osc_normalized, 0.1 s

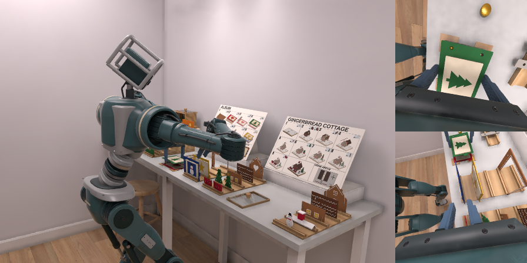R 339 -134 152, 7 60 -80, 100 -4 6, 28. L 402 198 45, 0 0 -100, 100 -5 0, 99. Base. Camera -619 -1310 574, 61 77 -20, 79 -61 3

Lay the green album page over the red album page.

[0.000, 0.000, 0.000, 0.000, 0.000, 0.000, 0.49, -0.004, -0.001, -0.006, 0.000, 0.000, 0.000, -0.71, 0.000, 0.000, 0.000]
